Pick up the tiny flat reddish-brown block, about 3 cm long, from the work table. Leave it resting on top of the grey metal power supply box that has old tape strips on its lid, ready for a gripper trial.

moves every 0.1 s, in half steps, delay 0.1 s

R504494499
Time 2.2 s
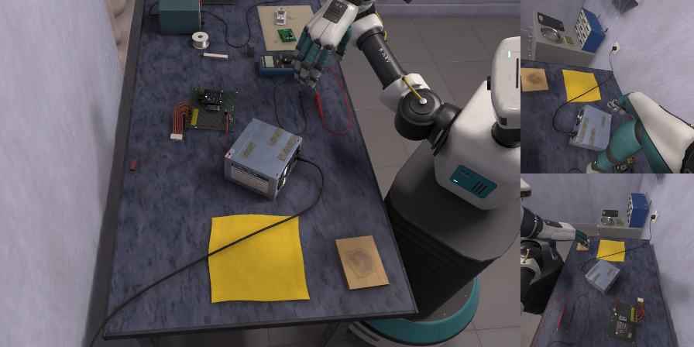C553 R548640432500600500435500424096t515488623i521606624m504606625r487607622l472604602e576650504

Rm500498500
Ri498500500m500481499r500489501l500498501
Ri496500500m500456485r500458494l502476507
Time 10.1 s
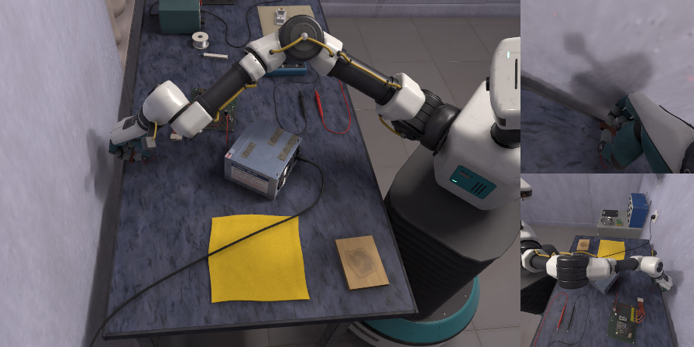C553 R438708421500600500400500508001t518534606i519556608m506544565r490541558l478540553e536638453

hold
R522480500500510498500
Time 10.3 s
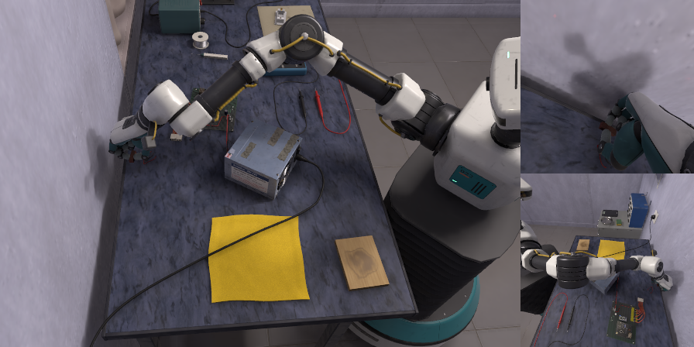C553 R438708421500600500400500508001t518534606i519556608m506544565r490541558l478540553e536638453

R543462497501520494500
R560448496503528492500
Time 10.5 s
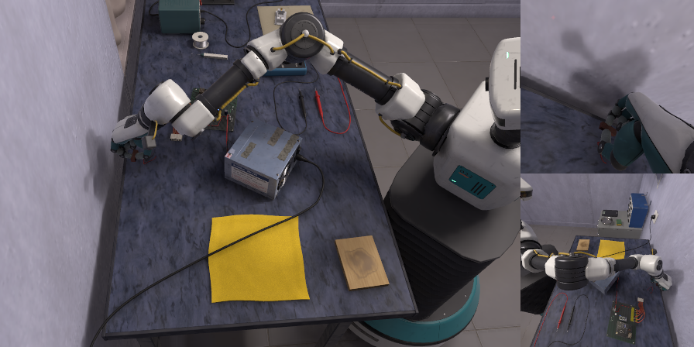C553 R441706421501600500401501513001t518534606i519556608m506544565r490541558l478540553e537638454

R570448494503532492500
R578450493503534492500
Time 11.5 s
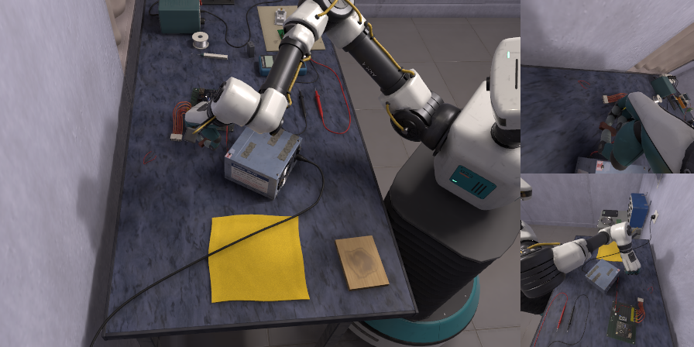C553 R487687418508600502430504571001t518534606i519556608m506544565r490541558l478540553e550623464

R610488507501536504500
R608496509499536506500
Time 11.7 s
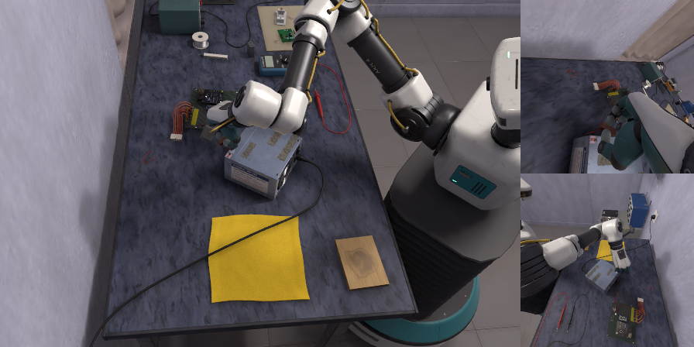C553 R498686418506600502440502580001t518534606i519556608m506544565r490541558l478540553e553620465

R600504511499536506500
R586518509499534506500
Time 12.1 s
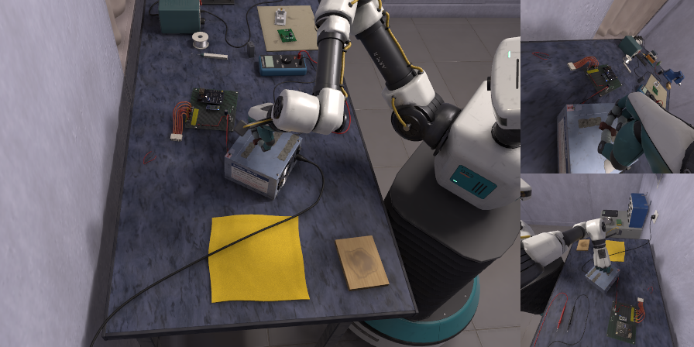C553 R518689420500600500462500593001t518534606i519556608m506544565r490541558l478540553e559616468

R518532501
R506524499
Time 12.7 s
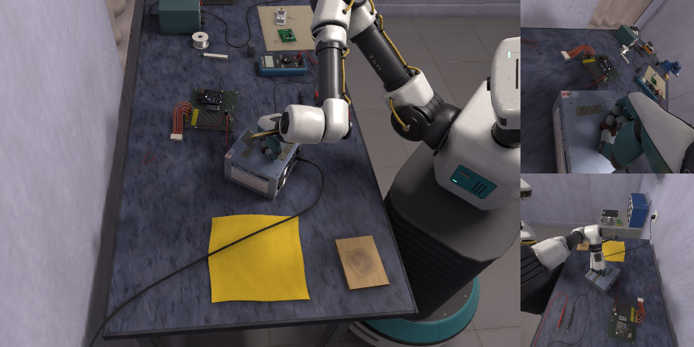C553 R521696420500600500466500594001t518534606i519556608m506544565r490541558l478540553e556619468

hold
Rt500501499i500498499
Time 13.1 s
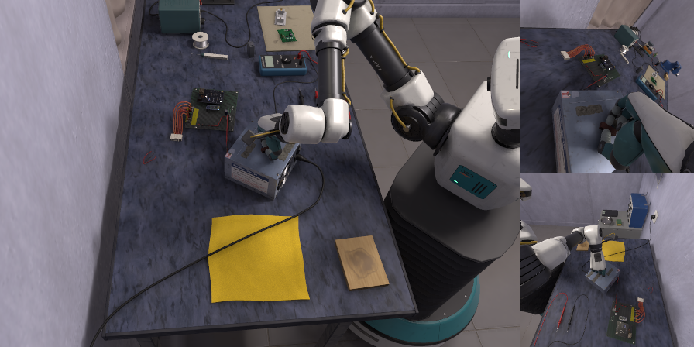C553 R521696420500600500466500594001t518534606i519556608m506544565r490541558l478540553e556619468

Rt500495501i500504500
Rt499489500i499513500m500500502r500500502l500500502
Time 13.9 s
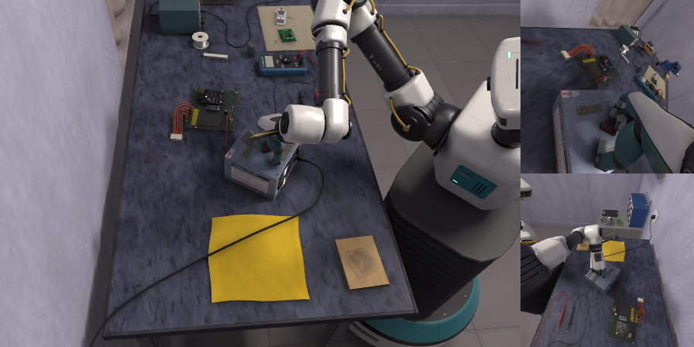C553 R521696420500600500466500594026t516519606i516576607m506543574r490540565l478540558e556619468

R502456502m500500497r500500497
R497438506t500502501i500497501r500500498
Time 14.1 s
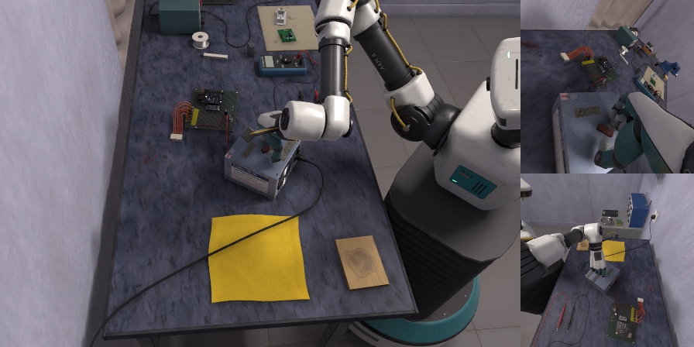C553 R521693420500600500466500594019t516523606i517571606m506544572r490540564l479540558e558617468

R490420510t500495507i499505507m500500501r500500501l500499501
R488414512t499490506i498512509m500500503r500500502l500500502
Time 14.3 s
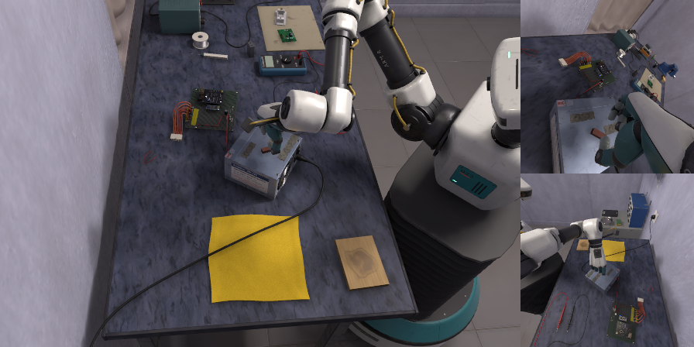C553 R520685421500600500466500594017t516524606i517569607m506544571r490540563l479540556e562613467

R488420512t499486513i498520517r500500502l500500502
R490442510t499485513r500500502l500500502
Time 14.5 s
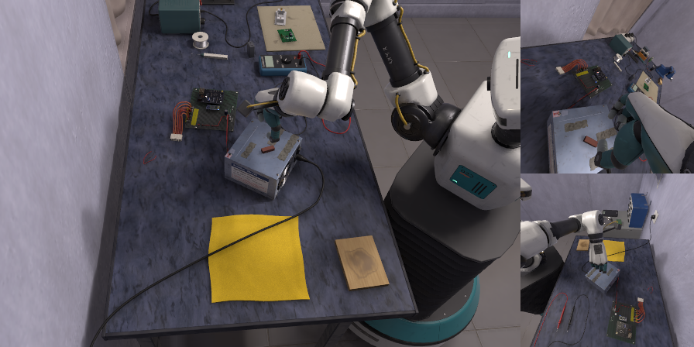C553 R519676422500600500466500594028t516517612i516578614m506544573r490540564l478540558e567609468

R497472506t500488511
R500492500t501495504
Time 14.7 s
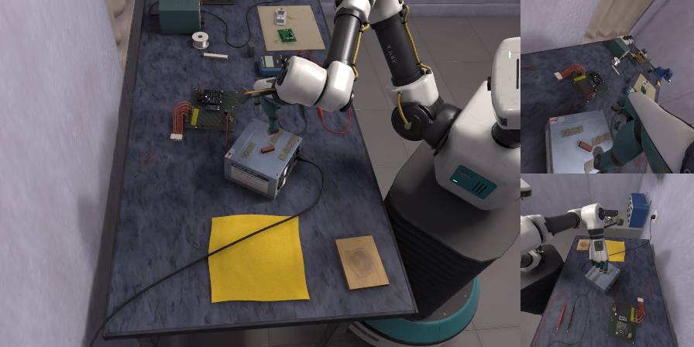C553 R518671423500600500466500594045t515507622i515590625m506544574r490540565l478540559e570608468

Rt501499501
Rt501499500
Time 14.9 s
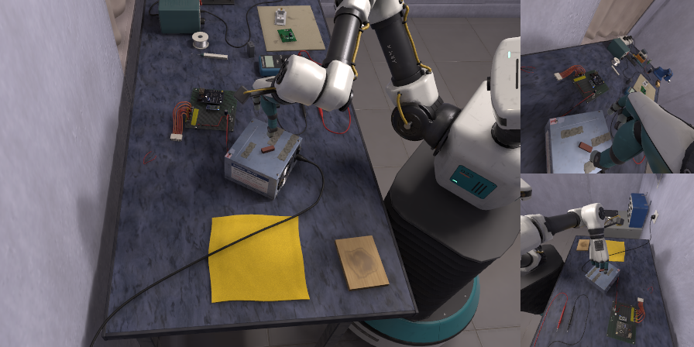C553 R517671423500600500466500594048t516504624i515590626m506544574r490540566l478539559e570607468

Rt500498500
Rt499498500
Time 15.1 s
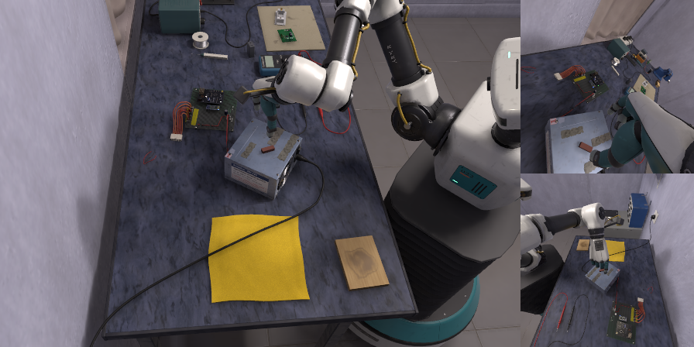C553 R517671423500600500466500594048t516504624i515590626m506544574r490540566l478539560e570607467

hold
Rt499500500
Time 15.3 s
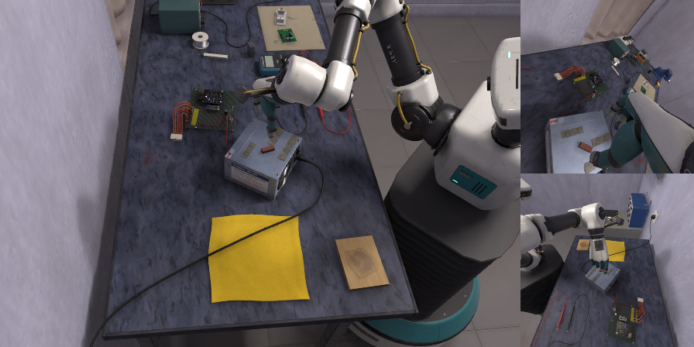C553 R517671423500600500466500594049t516503624i515590626m506544574r490540566l478539560e570607467

hold
hold
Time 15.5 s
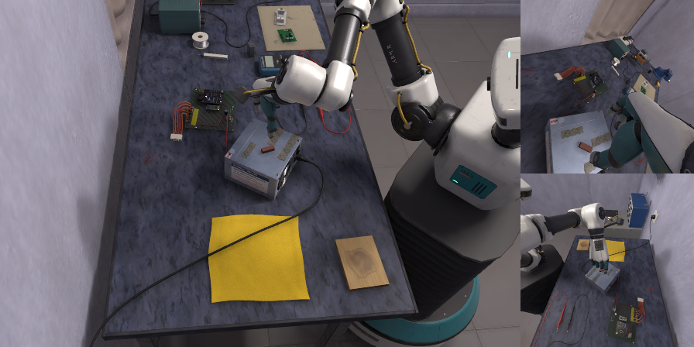C553 R517671423500600500466500594049t515503624i515590626m506544574r490540566l478539560e570607467

hold
hold
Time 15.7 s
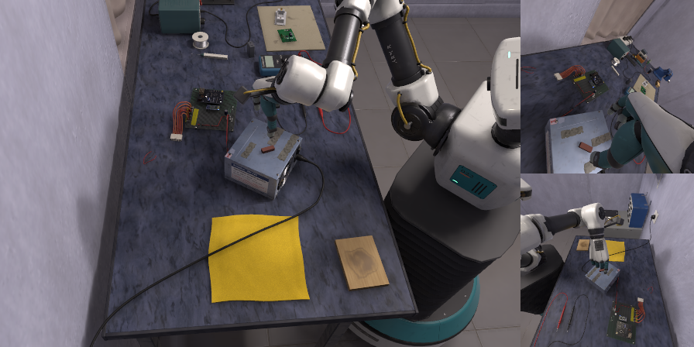C553 R517671423500600500466500594049t515503624i515590626m506544574r490540566l478539560e570607467

R504496501
hold
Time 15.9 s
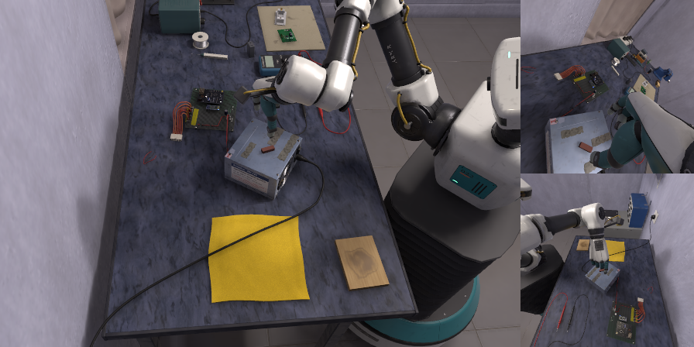C553 R517671423500600500466500594049t515503624i515590626m506544574r490540566l478539560e570607467

hold
hold
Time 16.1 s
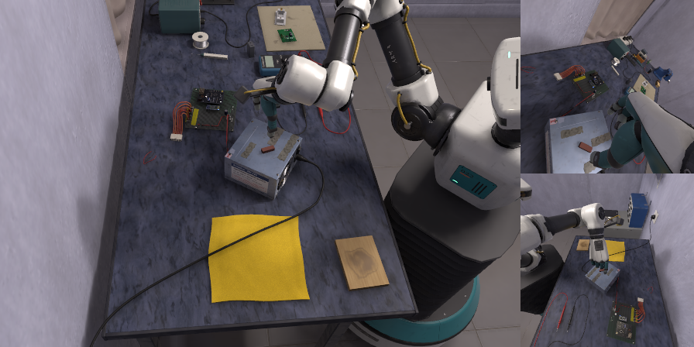C553 R517671423500600500466500594049t515503624i515590626m506544574r490540566l478539560e570607468

hold
hold
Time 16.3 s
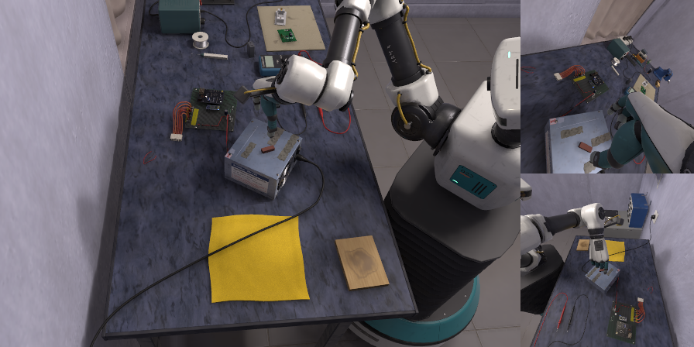C553 R517671423500600500466500594049t515503624i515590626m506544574r490540566l478539560e570607468

done
